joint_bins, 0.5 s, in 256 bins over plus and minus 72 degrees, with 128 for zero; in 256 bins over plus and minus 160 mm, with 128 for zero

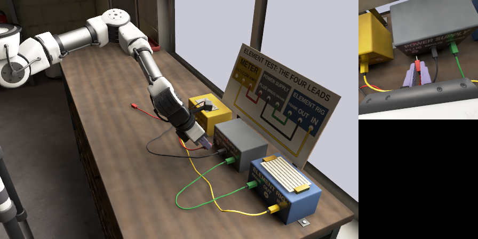R joints -12 100 109 110 -55 -72 78, 724 -311 42, 57 -7 -82, -12 -99 0, 12. Torso joints 646. Base. Camera 221 -979 671, 43 72 -54, 85 -52 0

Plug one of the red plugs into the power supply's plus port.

128 128 128 125 127 129 131 0 128 128 128 128
